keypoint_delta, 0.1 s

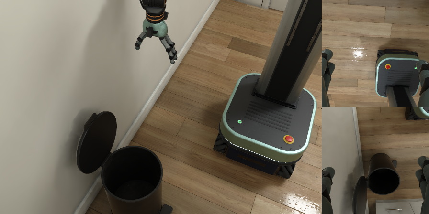R -14 782 876, 0 100 0, 90 0 -43, 126, tips 0 -75 146, 12 74 147, -12 74 147. L 593 782 485, 0 100 0, -90 0 43, 126, tips 0 75 145, 12 -74 147, -12 -74 147. Camera 1499, 1 78 62, 100 -1 0

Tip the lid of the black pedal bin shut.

R500520500500501500500501500 L500521500500499500500499500
